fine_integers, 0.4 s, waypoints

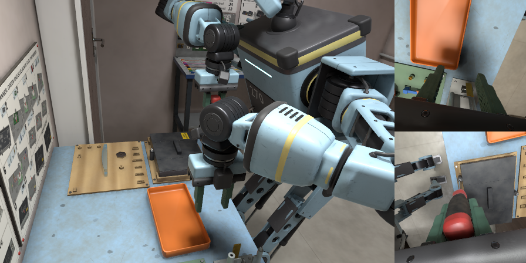R 307 55 1049, -1 -1 -100, 100 4 -1, 29. L 392 321 959, 0 0 -100, -100 2 0, 50. Base. Camera 599 758 1399, -30 -82 -48, -95 29 9
30694,5518,104909,-21697,-22678,158,2895,39207,32060,95950,22029,-22363,-13,5026,0,0,0

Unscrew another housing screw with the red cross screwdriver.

30253,5443,104909,-29674,-9861,200,11,39220,32052,95936,22028,-22364,-15,5026,56,-58,6
